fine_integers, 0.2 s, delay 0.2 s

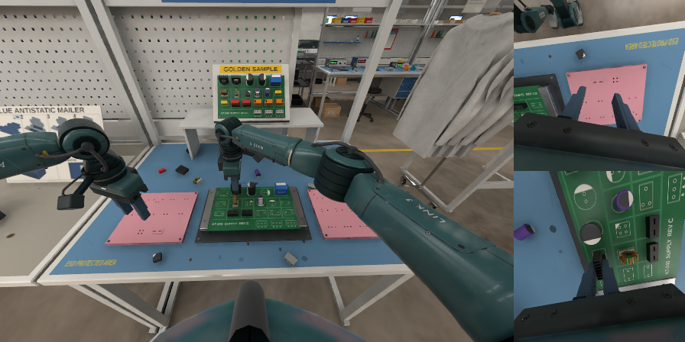R 553 59 65, 1 0 -100, -100 0 -1, 12. L 400 299 122, 0 0 -100, 33 94 0, 47. Base. Camera 115 -2 480, 78 -2 -63, -3 -100 0
55256,5927,6526,-22165,22193,-174,1170,40041,29948,12248,-5310,-30939,23,4670,0,0,0

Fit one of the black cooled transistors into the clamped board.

55207,6072,6198,-22174,22203,-221,31,40032,29908,12253,-5311,-30937,19,4670,2,-3,-1
